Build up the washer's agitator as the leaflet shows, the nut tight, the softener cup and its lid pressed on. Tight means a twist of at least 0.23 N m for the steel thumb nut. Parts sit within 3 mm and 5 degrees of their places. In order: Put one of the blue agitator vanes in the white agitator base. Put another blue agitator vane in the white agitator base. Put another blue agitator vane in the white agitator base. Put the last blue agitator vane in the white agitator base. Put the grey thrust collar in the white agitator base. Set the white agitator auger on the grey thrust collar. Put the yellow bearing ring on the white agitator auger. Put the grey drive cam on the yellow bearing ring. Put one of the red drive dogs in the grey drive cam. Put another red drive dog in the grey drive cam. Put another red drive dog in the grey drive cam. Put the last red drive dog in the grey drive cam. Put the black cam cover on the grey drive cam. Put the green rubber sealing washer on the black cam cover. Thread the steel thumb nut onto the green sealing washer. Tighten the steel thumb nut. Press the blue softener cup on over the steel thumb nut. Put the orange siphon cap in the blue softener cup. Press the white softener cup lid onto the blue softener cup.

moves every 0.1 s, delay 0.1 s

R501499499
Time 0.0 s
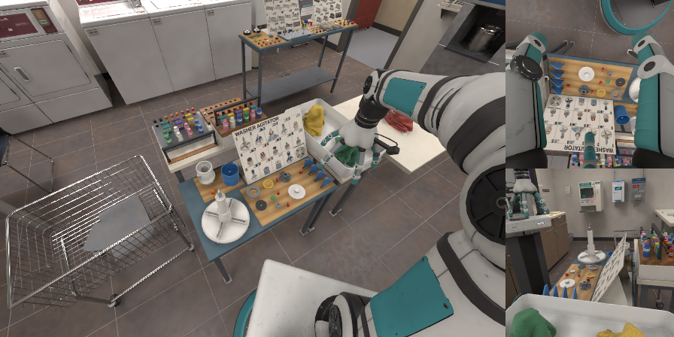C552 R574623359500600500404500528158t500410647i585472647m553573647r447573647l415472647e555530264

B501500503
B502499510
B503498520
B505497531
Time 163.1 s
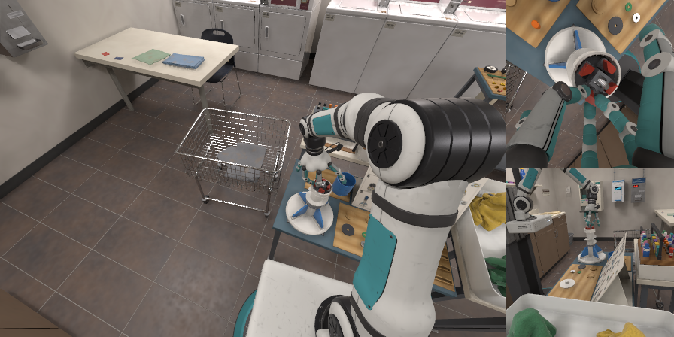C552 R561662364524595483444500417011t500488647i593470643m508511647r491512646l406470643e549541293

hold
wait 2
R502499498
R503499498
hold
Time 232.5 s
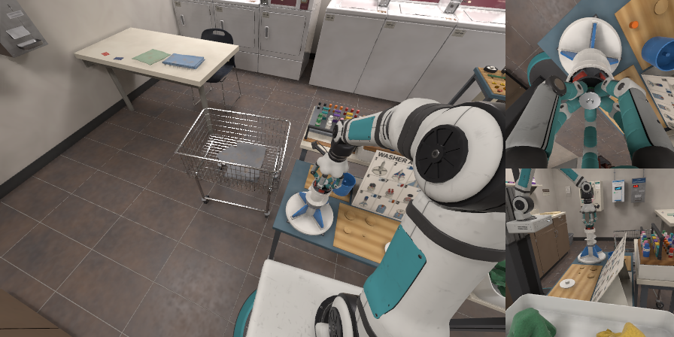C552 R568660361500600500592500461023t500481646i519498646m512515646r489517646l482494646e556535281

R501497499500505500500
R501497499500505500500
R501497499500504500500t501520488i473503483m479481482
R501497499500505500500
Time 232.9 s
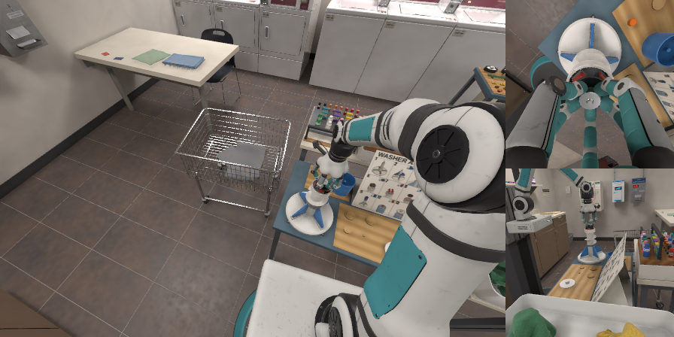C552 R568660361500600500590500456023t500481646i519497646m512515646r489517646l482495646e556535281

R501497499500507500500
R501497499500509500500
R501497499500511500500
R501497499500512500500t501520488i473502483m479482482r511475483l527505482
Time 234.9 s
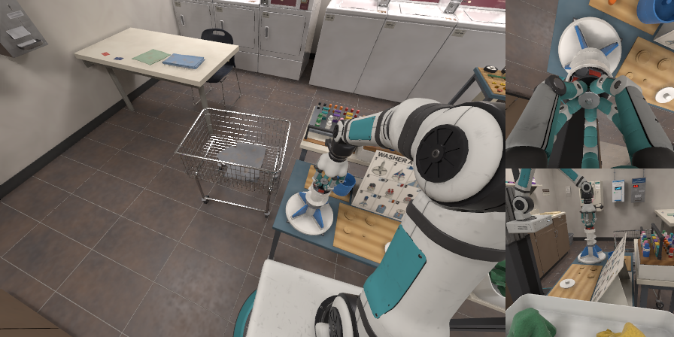C552 R568660361500600500555500417023t500480646i517491646m503519644r490516646l481496646e556535282

R500498499501505500500t501521487i476513483m488481486r509475484
R501498500500505500500t501521487m497480490r508476484l530495481
R501498500500505500500t501521487i475514482m499480490
R501498500500505500500t501521487i475515482m499479490r507476485
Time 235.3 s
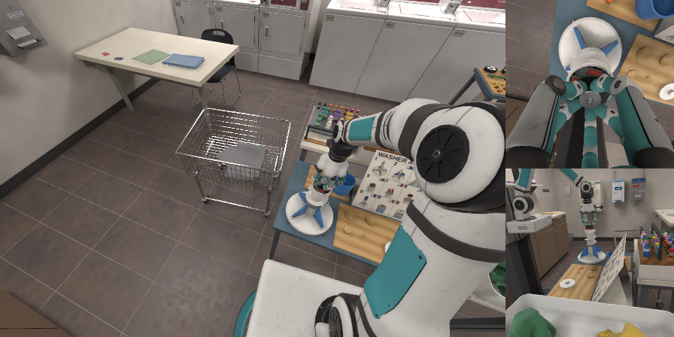C552 R568660361500600500551500414022t500480646i518490646m500519643r490516645l484491645e556535281

R501498499500505500500t501522486m500477489r507474484l523509484
R501498499500505500500t501521487i475515481m501474488r507472482l515519488
R501498499500507500500i474515481m502473487l514521488
R501498499500510500500m502471487r507471482l514522488
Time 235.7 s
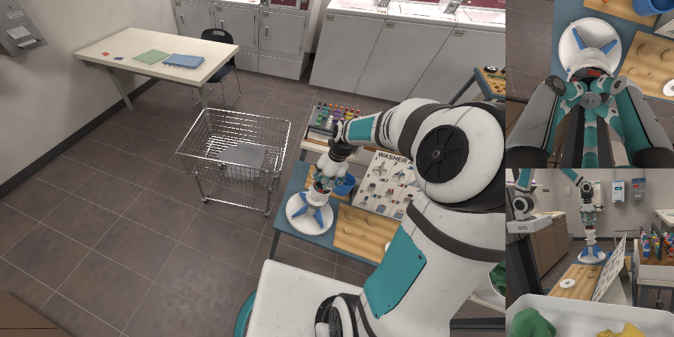C552 R568660361500600500545500411023t500481646i518491646m502520644r490517646l490484643e556535281

R501498499500510500500t501522487m502470486l514522488
R502498499500507500500i475517481m502469485r506470481l514523488
R503499498500505500500t501520487m501466483r515480484l513522488
R503499496501505500500t500517488i476514482m502464482r516500495l512520489
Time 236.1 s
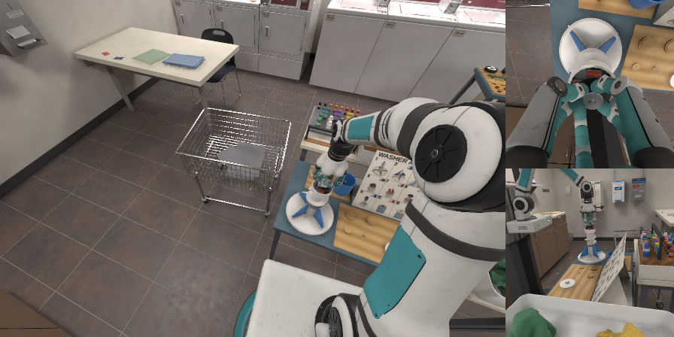C552 R568660362500600500535500406021t500484645i518492646m506522646r483497639l489489643e557535281

R503498496501504500500t500516489i477513483m501465482r515507499l510519490
R504499496500504500500t500515490m499466482r515508500l509519491
R504499496500505501500t500514491i477513483r517508499
R504499495500508501500t500512493i479510485m484476483r518495491l517508488
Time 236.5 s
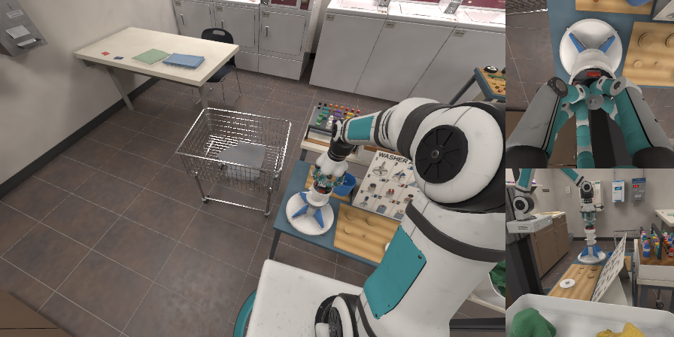C552 R568660362500600500528500404019t500487643i515492645m516517647r484502641l488494643e557535281

R504499494499511500500
R503499492499511499500
R503499492499508499500i482510487m477494489
R503499492499504500500t500510494i483510488m477495490r519493490l517507488
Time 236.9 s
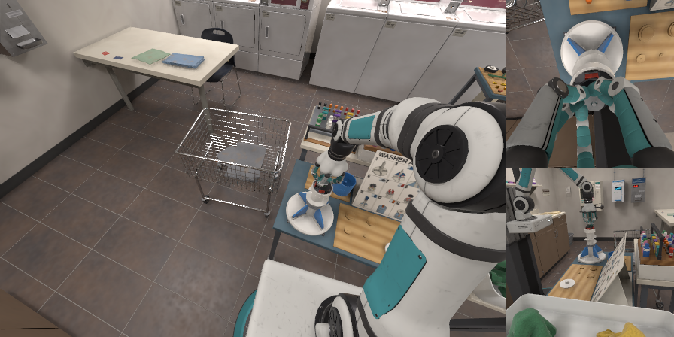C552 R568660362500600501513501401018t500488643i512491644m520501642r483504642l487494644e557535280

Rt500509495i484510489m478496491r519494491l516507489
Ri485510489
Rm479497492r519494492l515507490
Rt500504497i492505495m490497496r508495496l508504495
Rt500500499i499500500m500499500r500499500l501500500
Rt500499500i501500500m500501500r500501500l499500500
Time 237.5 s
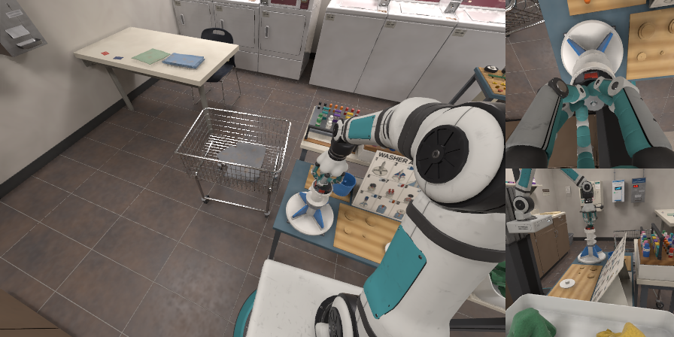C552 R568660362500600501512501401021t500485644i513489645m521501642r481504642l486492645e557535280

hold
R502501495499489500500t500502499i500502499m499502500r501502500l500502499
R502501496499469500500t500502499i500502499m500502500
R502501496500455499500t500498498i504502499m501506500r500506500l496501499
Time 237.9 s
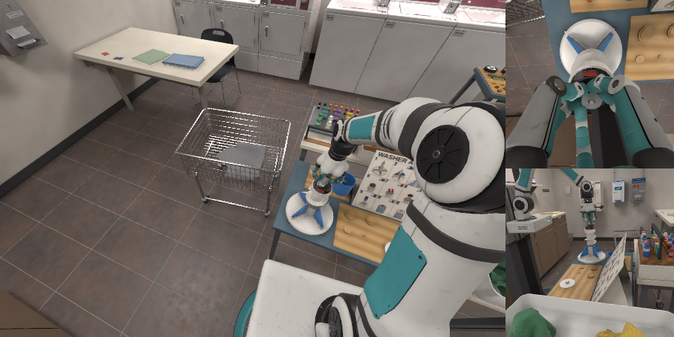C552 R568659362500600501525501403025t500483645i515488645m522502642r479505643l484491645e557535281

R502501495500451499500t500491500i511501501m500515503r497512502l490501500
R502501496499450500500t500488501i514501502m499514504r501518503l488501501
R501500498500450500500t500488502i511501502m498512503r503515503l490501501
R500500499500451500500t500496502i504501501m496508502r505508502l496500501
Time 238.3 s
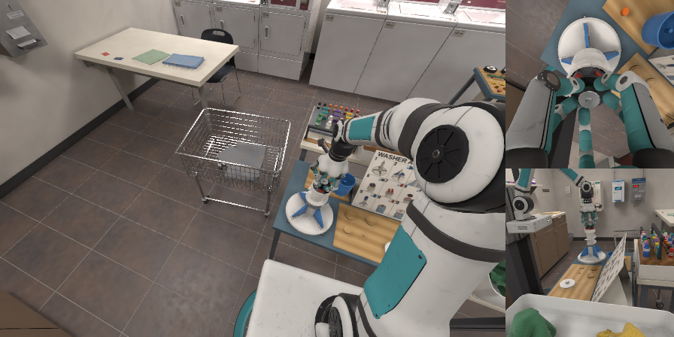C552 R568660362500600501589500454041t500471646i527490646m521517646r480522646l472491646e556535281

R500499498500451500500m497506501r503502501l500500501
R501499498500451500500
R501499498500452500500t500501500m499502500r501499500
R501499499500452500500
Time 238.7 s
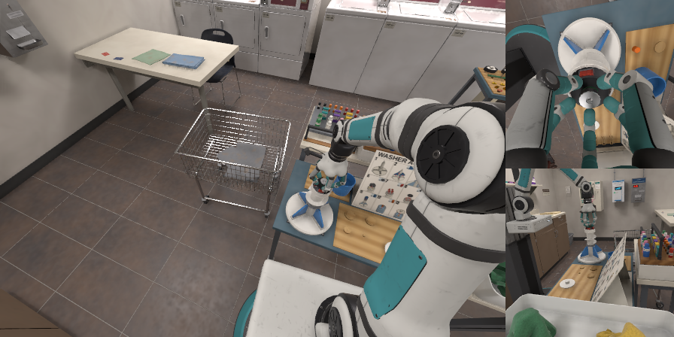C552 R568660361500600500596500527042t500471647i528491646m518523646r482524647l472491647e556535281

R500499499500451500500
R500499499500462500500t500504500i497501500m498498500r502498500l504501500
R501499499500482500500t500507500i494502500m496495500r504495500l507502500
Rt500510500i491503500m494492500r506492500l509503500
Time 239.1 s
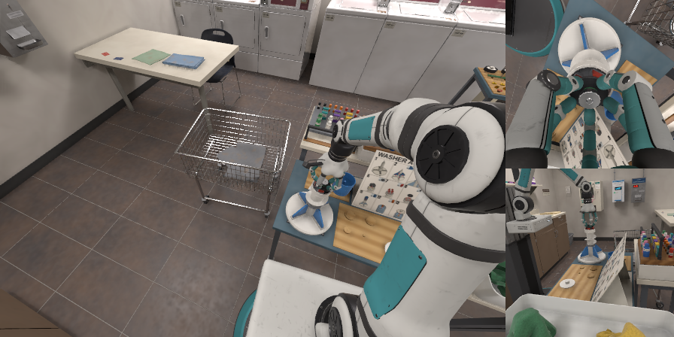C552 R568660361500600500569500572039t500473647i527491646m516522646r484522647l474492647e556535281

Rt500505500i496502500m497496500r503496500l505502500
Rt500501500i495502500m497496500r503496500l505502500
Rt500505498i495501498m497496498r503496498l506502497
Rt500513493i485505491m490487491r510487491l517505490
Rt500519489i477507485m486480485r514480485l525507484
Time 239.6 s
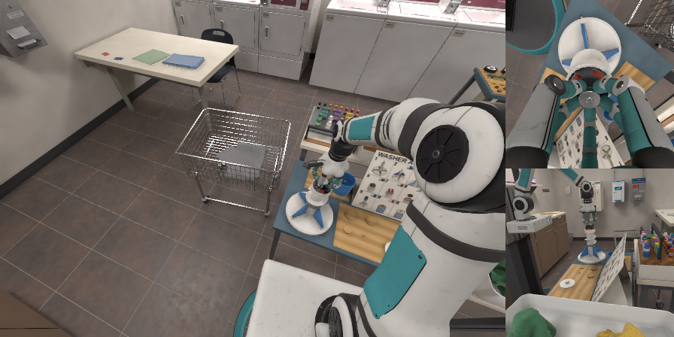C552 R568660361500600500569500573026t500479647i520494647m512517647r488517647l480494647e556535281

Rt500518490i479507487l523507485
Rt500519490i478507486m486480485r514480485l525507484
Rt500519489i477507485m484480484r515480484l526507483
Rr516479484
Rt500520488i476508484r516479483l527507482
R501498499500503500500m483479483r516478483
R501498499500509500500i475508483m483479482r517478482l528507481
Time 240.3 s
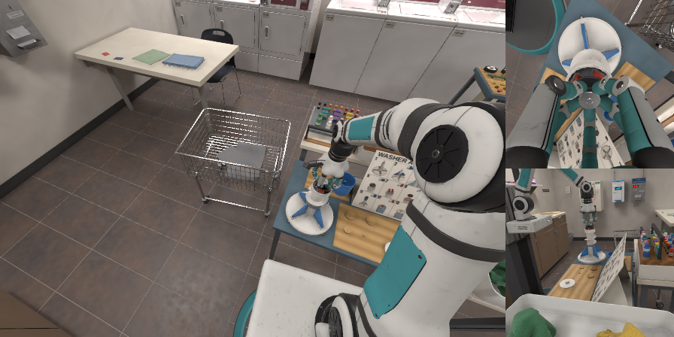C552 R568660361500600500569500572023t500480646i518494645m512515646r488516646l481495646e556535281

R500498499500512500500t500521488
R500498498501513500500i475510483m482479482r515477482l529506481
R500498499501514500500l529504481
R501498499500514500500
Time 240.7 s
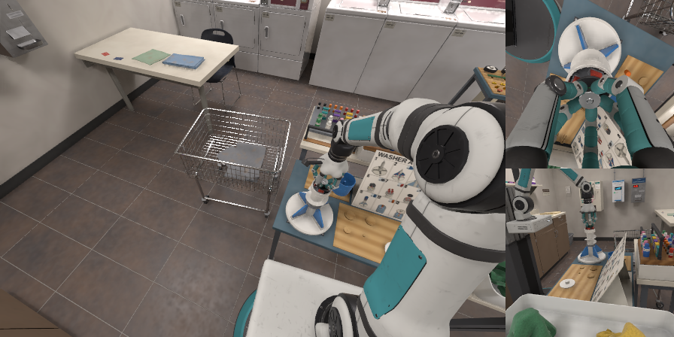C552 R568660361500600500581500558023t500481646i518492645m513515646r491517646l481497646e556535281

R501498499500513500500i476513483m480480482r512475482l529501481
R500498499500513500500i477515483r510475483l529499482
R500497499500512500500i477516483r509474483l530497482
R500497499500509500500
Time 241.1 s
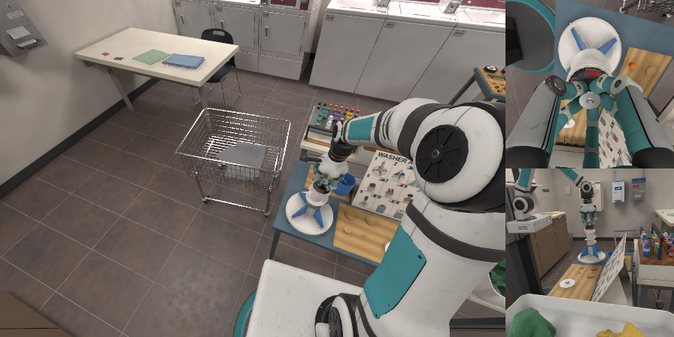C552 R568660361500600500592500540023t500481646i517490645m515513646r493518645l481499646e556535281

R501499499500498500500i478518483m477483482r507472483l530495482
R501499499i479519483m476483482r506471483
Ri479520483r506471482l527505482
Rl526509482
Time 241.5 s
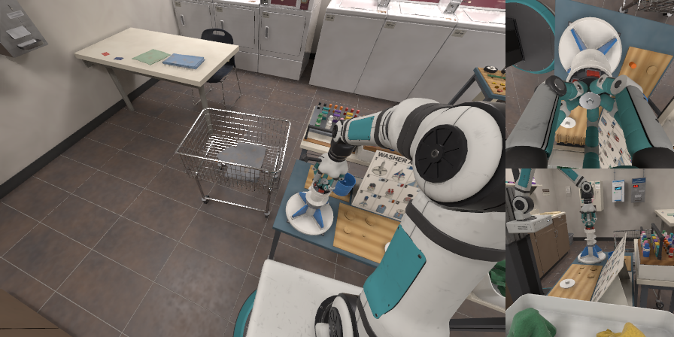C552 R568660361500600500590500543023t500481646i517491645m514514646r492518646l483491646e556535282

Rr506470482
Rt500515491i482512487m482486487r508477486l521506487
Rt500505498i494505497m494495497r502492497l508502497
Rt500499500i501500500m501500500r500499500l500499500
Rr499500500l500499500
Rt500500499m499501499r499500499l500499499
Rt500500499i501501499m499501499r499500499l500500499
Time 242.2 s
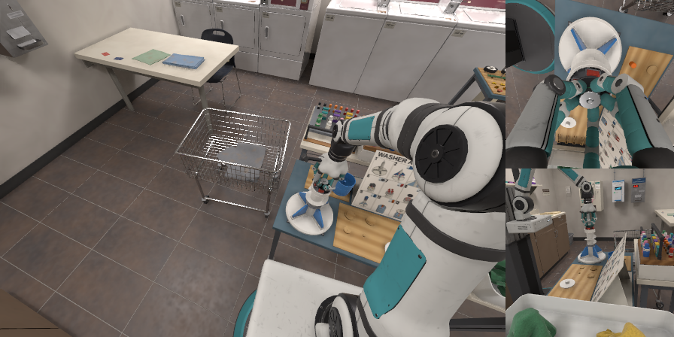C552 R568660361500600500591500542027t500479646i519489646m516516646r492520646l481490646e556535282

Rt500498499i503501499m500503499r498502499l498499499
Rt500493500i508500500m503507500r494504500l493499500
Rt500491500i509500501m503507501r492504501l491499500
Rt500495500i506500501m501505501r494502501l493501500
R500497498i502501501l497501501
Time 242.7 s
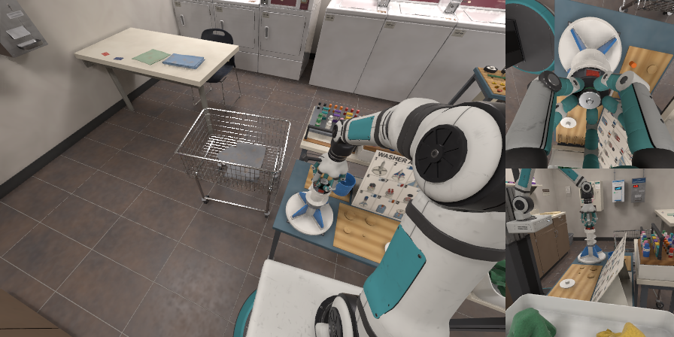C552 R568660361500600500591500542038t500472646i525490645m517521646r487523646l476489646e556535282

R500488498t500501501
R502479498t500497500i503500500m502503500r497503500l497500500
R506479502500498500500t500494500i506499500m504506500r495505500l494499500
R512483508500495500500t500491500i509497500m506508500r494508500l491498500
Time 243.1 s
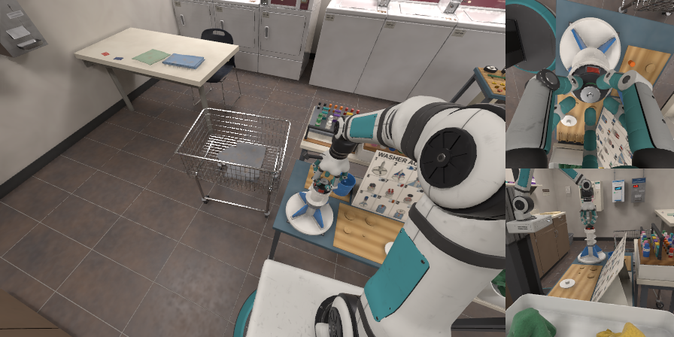C552 R568654361500600500591500542045t500469646i529490646m518524646r483525646l471490646e556534278

R522487519500490500500t500489500i511497500m506509500r493509500l489497500
R530492530500487500500t500489500i511496500m507509500r493509500l489496500
R532502537500486500500t500489500i511496500m507510500r493509500l489496500
R530512539501487500500t500489500i511496500m507510500r493509500l489496500
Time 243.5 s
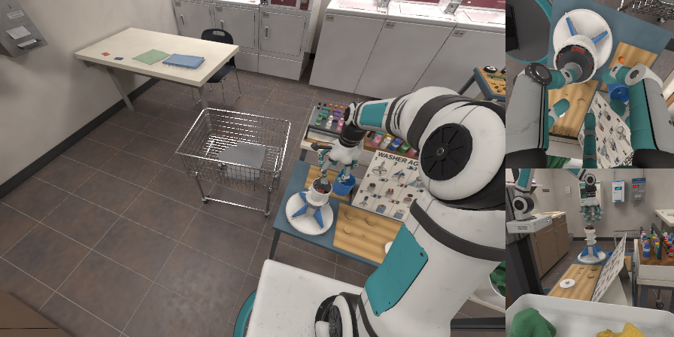C552 R577650370500600500584500554067t500458646i539487646m524533646r476534646l461487647e559536284

R526524537501488500500t500489500i511497500m507510500r493510500l489496500
R522534534501488500500t500490500i511497500m506509500r493509500l489497500
R521540528501489500500
R521543522501491500500l496499500
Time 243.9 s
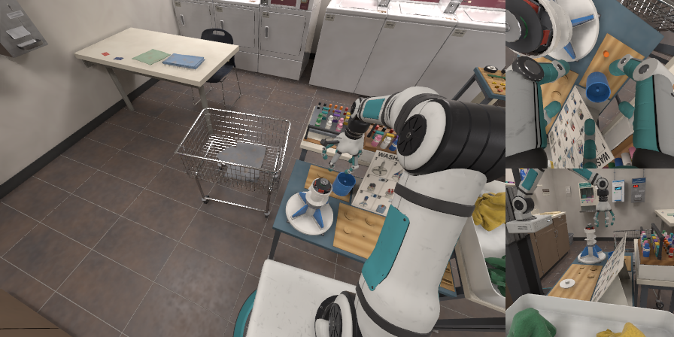C552 R589662388500600500571501571098t500443646i554483646m533546646r467546646l446482647e567551304

R525544514501492500500
R529544508501493499500
R533540504501495499500
R536535502501496500500
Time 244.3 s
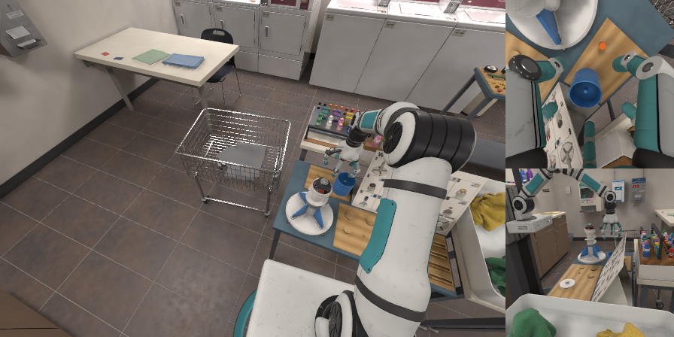C552 R599680394500600499563501578102t500441646i556482646m534548646r465548646l444482647e573562313

R534529500501497500500
R529523498501498500500
R518517497
R508513497501499499500
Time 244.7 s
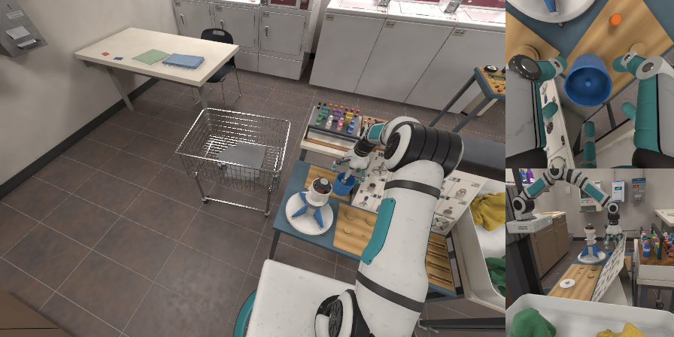C552 R615695395499600500559501581102t500441646i556482646m534548646r465548646l444482647e582574318

hold
R500501499
hold
hold
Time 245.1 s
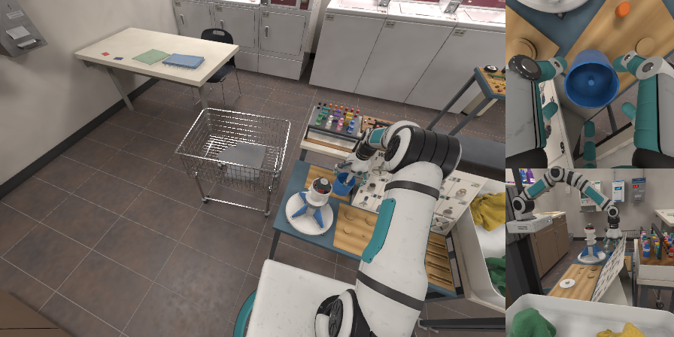C552 R616697394500600501558500582102t500441646i556482646m534548646r465548646l444482647e583575318

hold
hold
hold
R499499499
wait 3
R501507500
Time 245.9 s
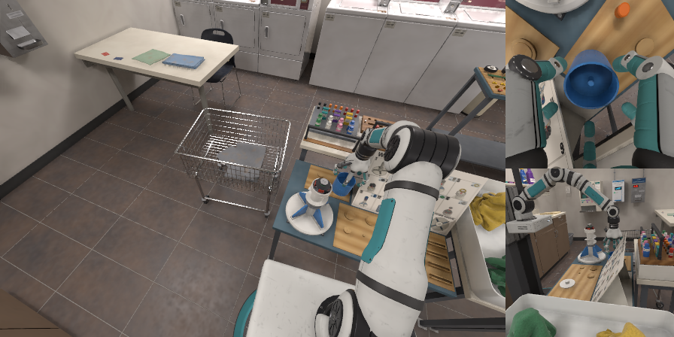C552 R615697394500600501558500582102t500441646i556482646m534548646r465548646l444482647e582575318

R501514501499499500500
R500516500
R499514500
R500510499
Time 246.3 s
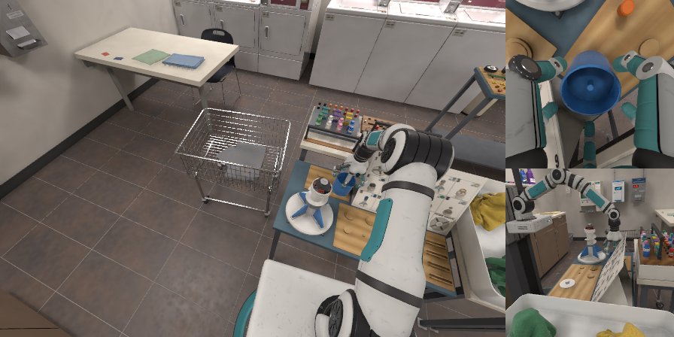C552 R616702395500600499557501582102t500441646i556482646m534548646r465548646l444482647e583579320

R501506499
R501502499
hold
hold
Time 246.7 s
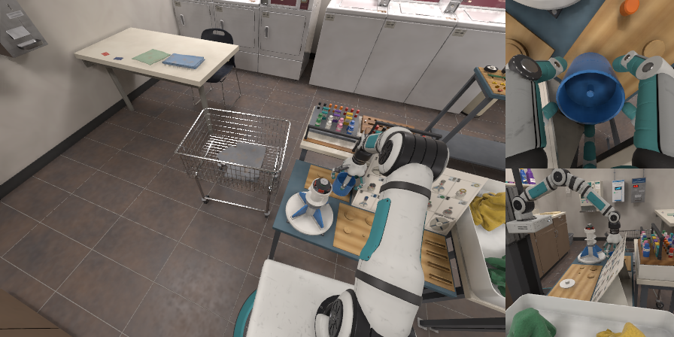C552 R616706395500600500557500582102t500441646i556482646m534548646r465548646l444482647e583581321

Rt500502500i498501500m499498500r501499500l502500500
Rt500505500i495502500m497495500r503496500l505501500
Rt500509500i492503500m495493500r505493500l508503500
Rt500505500i495501500m497496500r503496500l505502500
Rt500505500i495501500m497496500r503496500l505502500
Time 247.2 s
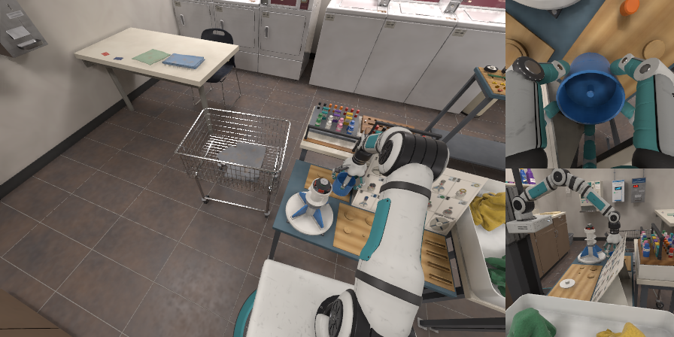C552 R616706395500600500557500582089t500448647i551484646m531543646r469543646l450484647e583581321

Rt500500501i495501500m501500500r503496500l504501500
Rt500504499i494502499m497495499r504495499l506502499
Rt500513497i483506496m489484496r510486496l517505496
Rt500522494i472509492m482475492r517477492l528509491
Rt500523494i469510490m481473490r519475491l530510490
Rt500521494i471510491m482475491r517477491l528509491
Rt500519495i474509492m484477492r516479493l525508492
Rt500517495i476509493m485479493r515480493l524507493
Rt500516496i477508494m486480494r514481494l522507494
Ri478508494r513482494
R500497499m487481495r513483495l521507495
R500487499t500515497
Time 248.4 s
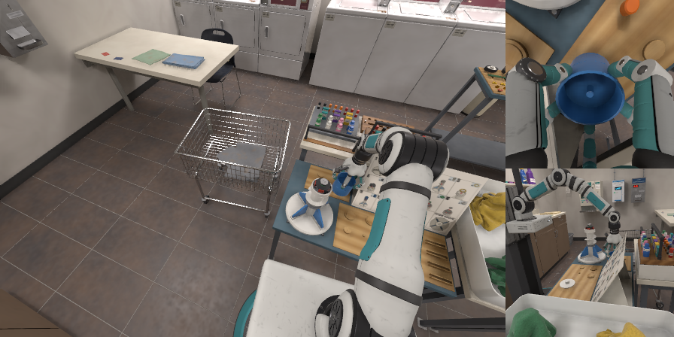C552 R616706395500600500557500582084t500450646i548484646m530541646r471540646l453485646e583581321

R499477499
R494471502
R488468504i479508495l520506495
R480462506
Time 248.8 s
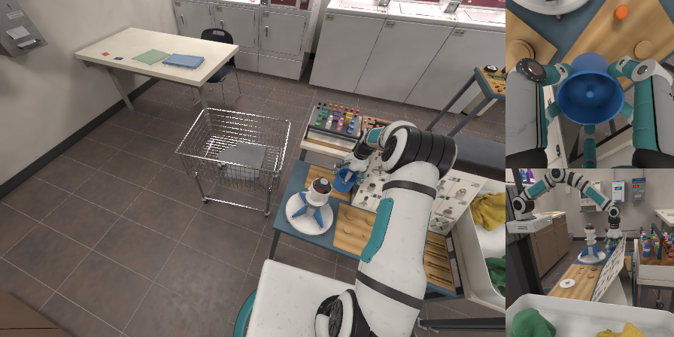C552 R614696396500600500557500582084t500450646i548484646m530541646r471540646l453485646e582576319

R473456505
R472452503
R474451500r513484495
R475451495
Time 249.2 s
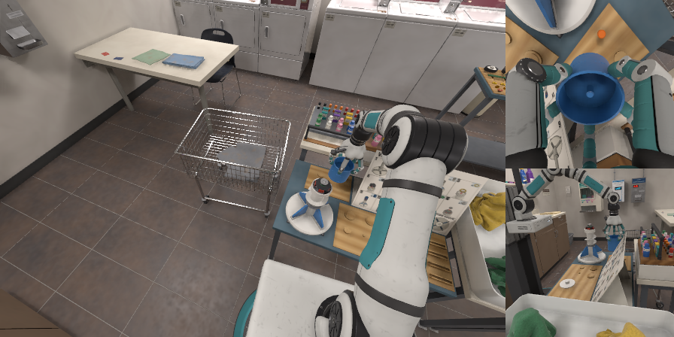C552 R602677398500600500557500582084t500450646i548484646m530541646r471540646l453485646e575565314

R475451490
R477452487
R478453484
R479454480
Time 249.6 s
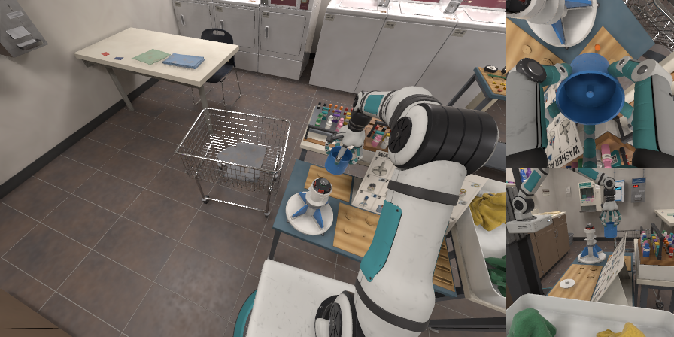C552 R591655394500600500557500582084t500450646i548484646m530541646r471540646l453485646e568552305

R480455475
R479458471
R478462467
R477470463
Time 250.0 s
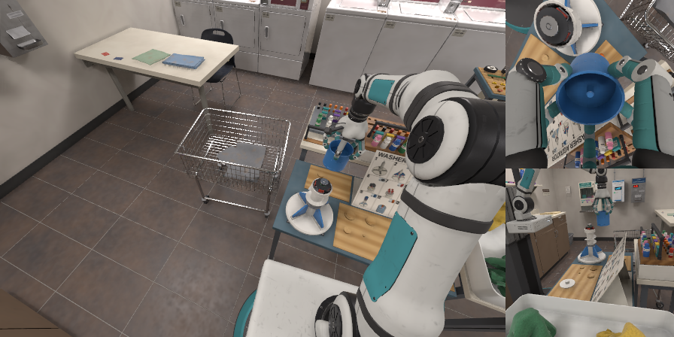C552 R580635381500600500557500582084t500450646i548484646m530541646r471540646l453485646e560538286

R477479459
R478492461
R480505466
R486514477
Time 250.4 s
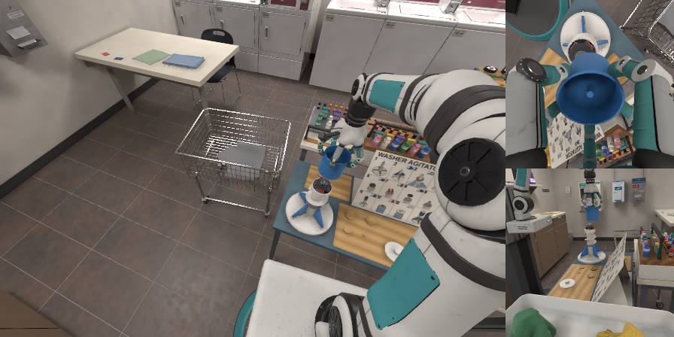C552 R571630366500600500557500582084t500450646i548484646m530541646r471540646l453485646e556532274

R492518488
R497520496
R500521499
R501518500
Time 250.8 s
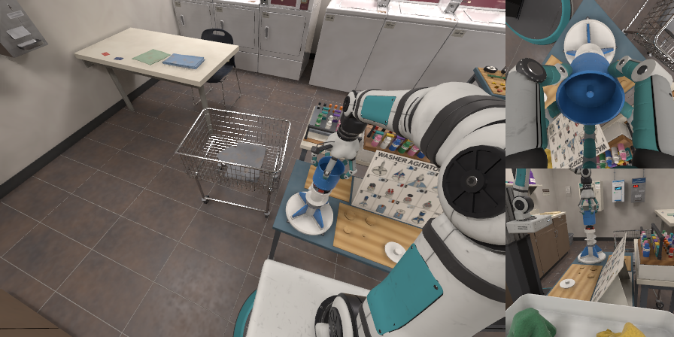C552 R568640362500600500557500582084t500450646i548484646m530541646r471540646l453485646e555532272

R501514499
R501507498
hold
hold
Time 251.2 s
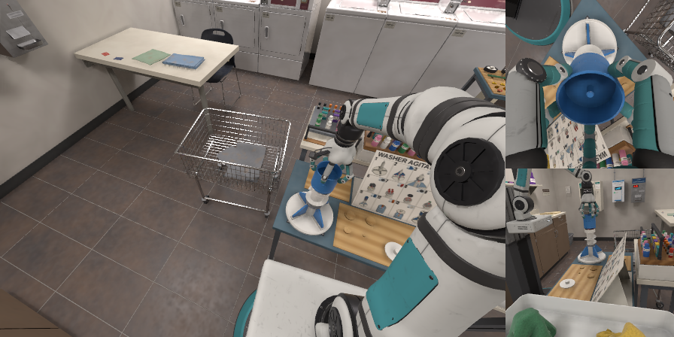C552 R568644362500600500557500582084t500450646i548484646m530541646r471540646l453485646e555532274

hold
hold
hold
R501499499
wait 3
R501499497
R501501496
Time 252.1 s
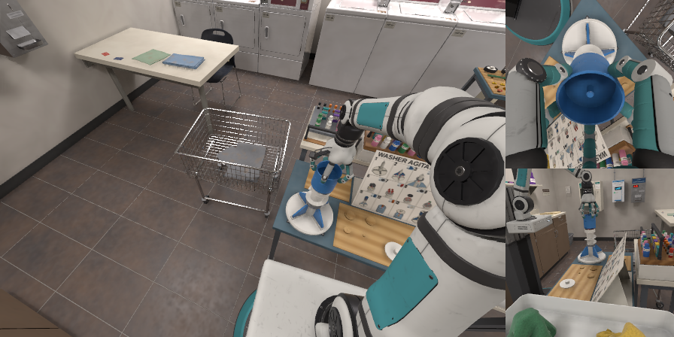C552 R568644362500600500557500582084t500450646i548484646m530541646r471540646l453485646e555532274

R501503496
R500504496
R500504496i480509495m488481495
R501504497
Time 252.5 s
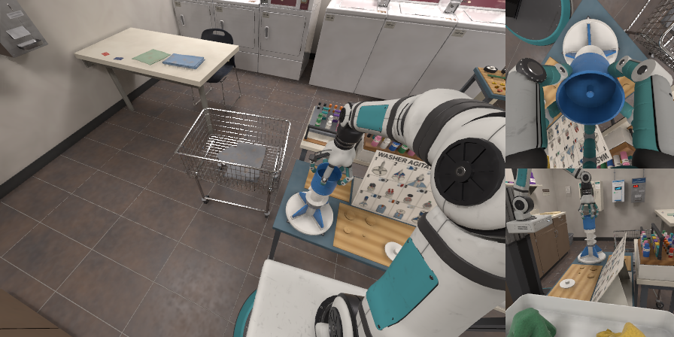C552 R568646361500600500557500582084t500450646i548484646m530541646r471540646l453485646e555532274

R501504498
R501504498t500513497i481506496m488484496r511485496l518506495
R500504498t500512497i483505496m489485496r510486496l516505496
R500504498t500511498i484505497m490486497r509487497l515505497
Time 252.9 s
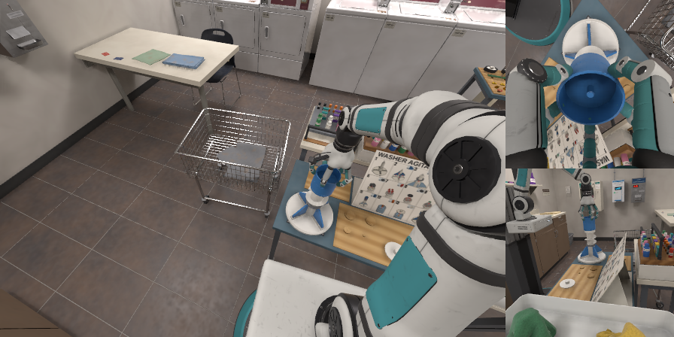C552 R568648361500600500557500582083t500451646i548485646m530541646r471540646l454485646e555533274

R501506498
R501508498i482505496m489483496r511485496l517505496
R501508498t500513498i481506496m488482496r512484496l518505496
hold
